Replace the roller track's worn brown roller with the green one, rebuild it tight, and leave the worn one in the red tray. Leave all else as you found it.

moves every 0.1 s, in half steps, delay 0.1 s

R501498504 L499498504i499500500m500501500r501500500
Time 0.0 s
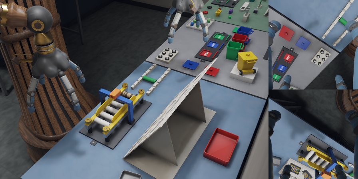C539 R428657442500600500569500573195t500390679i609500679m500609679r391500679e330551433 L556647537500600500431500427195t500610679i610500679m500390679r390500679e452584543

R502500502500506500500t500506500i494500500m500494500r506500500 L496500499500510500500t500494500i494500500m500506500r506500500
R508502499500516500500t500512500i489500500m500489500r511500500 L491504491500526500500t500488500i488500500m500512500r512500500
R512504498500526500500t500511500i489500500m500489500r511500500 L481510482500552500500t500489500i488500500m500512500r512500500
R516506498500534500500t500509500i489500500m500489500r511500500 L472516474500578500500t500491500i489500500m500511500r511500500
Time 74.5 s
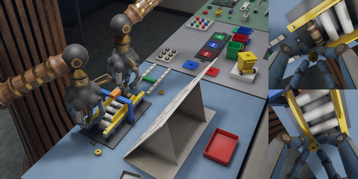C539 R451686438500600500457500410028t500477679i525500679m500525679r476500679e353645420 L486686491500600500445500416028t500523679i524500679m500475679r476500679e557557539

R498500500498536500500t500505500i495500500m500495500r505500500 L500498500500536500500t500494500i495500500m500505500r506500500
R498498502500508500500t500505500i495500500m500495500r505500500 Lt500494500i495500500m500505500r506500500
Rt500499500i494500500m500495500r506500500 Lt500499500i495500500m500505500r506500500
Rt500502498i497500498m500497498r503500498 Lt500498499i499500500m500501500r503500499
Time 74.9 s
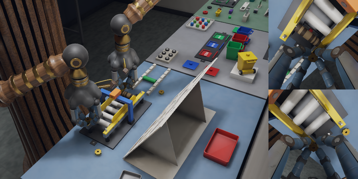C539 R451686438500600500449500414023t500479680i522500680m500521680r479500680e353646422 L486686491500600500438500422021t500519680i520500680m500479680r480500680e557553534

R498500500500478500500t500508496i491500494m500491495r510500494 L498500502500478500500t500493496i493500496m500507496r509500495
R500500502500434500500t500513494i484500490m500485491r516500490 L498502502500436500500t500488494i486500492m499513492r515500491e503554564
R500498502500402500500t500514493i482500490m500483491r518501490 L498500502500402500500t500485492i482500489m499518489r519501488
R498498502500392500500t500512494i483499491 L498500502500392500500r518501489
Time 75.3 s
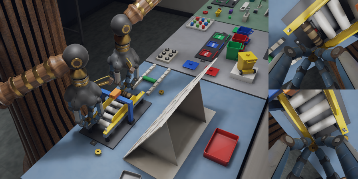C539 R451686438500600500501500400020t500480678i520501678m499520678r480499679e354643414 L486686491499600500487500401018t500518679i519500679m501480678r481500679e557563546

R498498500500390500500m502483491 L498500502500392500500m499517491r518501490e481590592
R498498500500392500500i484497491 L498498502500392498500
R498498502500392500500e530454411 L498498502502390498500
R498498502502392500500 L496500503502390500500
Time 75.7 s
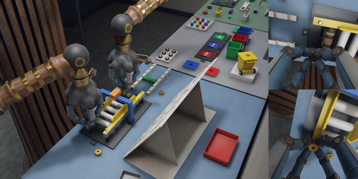C539 R451686438499600499568500426020t500481678i520501678m499520678r480499679e359634394 L486686491499600500557501418018t500518679i519500678m501480678r481500679e551583565

R498498500502392500500 L496498503500392498500e446594574
R498498502502392500500m503483491r518503490 L496498503500392498500
R498498502502392500500 L496500503500392500500
R498498502502392500500e561424421 L496498501502392500500e425590553
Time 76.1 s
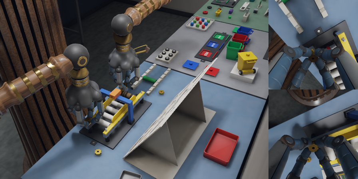C539 R451686438500600499600500501020t500481678i520501678m499520678r480499679e371618373 L486686491499600500599501487018t500518679i519500678m501480678r481500679e538602581

R498498502500392500500i484496492 L496498501502392498500
R498498502502392500500 L496498501502390498500e409588539
R498498502502394502500 L496498501500390498500
R498498502500394500500 L496498501500392498500
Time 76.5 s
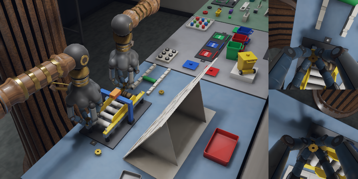C539 R452686438500600499558501581020t500480679i520500678m499520678r481499679e387600358 L486686492500600500569500573018t500518679i519500678m501480678r481500679e518621591

R498498502502392500500 L496500501500392500500e397574515
R498498502502392502500m504484490r517503490 L496498501500392500500
R498498500500392500500 L498498500502392500500e397562498
R498498500500392500500 L498500500502392500500
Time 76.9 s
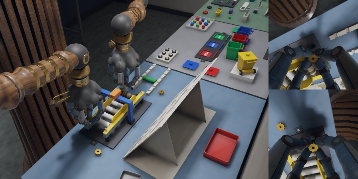C539 R452686438500600499488501599020t500480679i521499679m501520678r481500678e407580352 L486686492499600500503500600018t500518679i519500678m501480679r481500679e496636594

R498498500502392502500 L498498500502390498500e403546487
R498498500502392502500i483499490m501484491r516501491 L498498500502390498500
R496498501500394500500 L498498500502392498500e419534481
R496498501500394500500t500512493i482502490m497484492r515498492 L498500500500394500500
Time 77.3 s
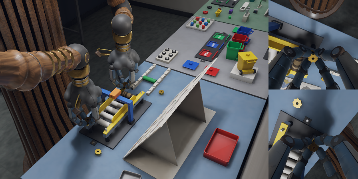C539 R451686438500600500413501549019t500480679i520496678m504519677r482503678e428560354 L486686492499600500420499561018t500518679i519500678m500480679r481500679e476644591

R498498500500396502500 L498500500500396500500e435524481
R498498500500400502500i484505491m495485492r515495491 L498498500502400498500
R498494500500414500500e555448533 L498496500502414498500
R498486500500452500500e509478505 L498488500500452500500e486504488
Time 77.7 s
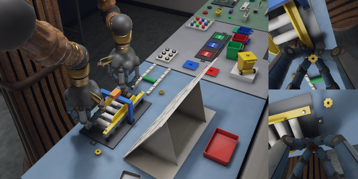C539 R451686438500600500401500486019t500481678i520497678m503519678r481502678e445545362 L486686492500600500400500500018t500518679i519500678m500480678r481500679e464648588

R498480500500486502500i484504491m496485492r516495492e480496487 L498480500500486500500e528498498
R495480497500512502500e447520467 L507480503500508500500e555490506
R493482491500532500500e419540455 L519488505500524500500t500488494i487501493m500514492r516501491e562482511
R479494477500560498500i484505492m496484492r517495491e394550450 L540504514500542500500t500490494i488501494m500513493r514501492e562476524
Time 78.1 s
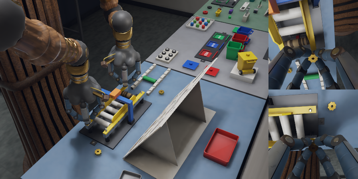C539 R451682437499600500400499491019t500481678i520498678m501519678r480501679e434549356 L488682492500600500400500502018t500518679i519500678m500480679r481500679e474646589

R464506459500586498500e367556448 L566520523500562500500e566468535
R457522454500602500500 L587530528498574500500t500488494i486501493m500515493r516501492e573458544
R462534459500608500500 L597536531498580500500t500487493i484501491m500516491r517501490e584446549
R476548471498606500500i485504492m498483491r518495490 L602538534498584500500t500486493m500517491r518501490e590436548
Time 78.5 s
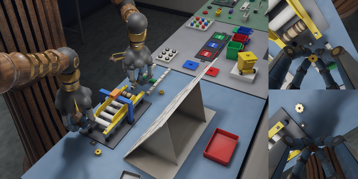C539 R443686427500600501421499561020t500481678i519499678m500520678r480500679e403564346 L506689497500600501415499553018t500518679i519500678m500480679r481500679e490636598

R488562486498604500500 L604538536498584500500m500517490
R495558497498586498500 L600536534498580500500
R498542502498558498500 L591532530498572500500
R498524502498532500500 L570526524498556498500e543456516
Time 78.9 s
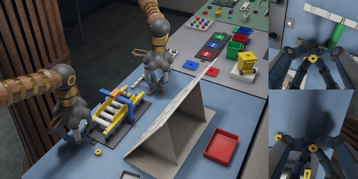C539 R441698425500600500474500596020t500481678i519500678m500520679r480499679e382585351 L528697504499600501461499592018t500518679i519500678m500480678r481500679e509621606

R498508502 L545516516498536498500e514482510
L520508509498520498500e505494503
Rt500511494m499483490r518498489 L505502505
hold
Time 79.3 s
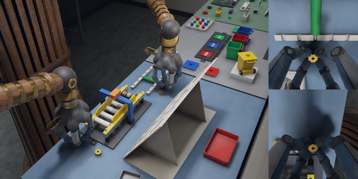C539 R441699425499600500478500598020t500481678i519500678m499520678r480499679e382587351 L534699506500600500479500598018t500518679i519500678m500480678r481500679e511618607

hold
hold
R500506500 L500506502
R498514500i486503492r518499490 L498512502
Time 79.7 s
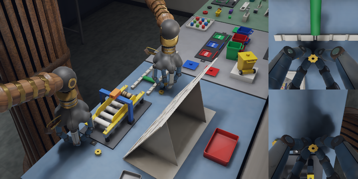C539 R441700425499600500478500598020t500481678i519500678m499520678r480499678e382587352 L534700506500600500479500598018t500518679i519500678m500480678r481500679e511618607

R498516502 L498516502
R498514502t500508496i489502494m499487493r514499493 L498514502t500490495i488501494m500513494r514500493
R498508500t500503499i496501498m500496498r505499498 L498508502t500496498i496500498m500504498r505500498
Rt500499500i501500500m500501500r499500500 Lt500501500i501500500m500500499r499500500
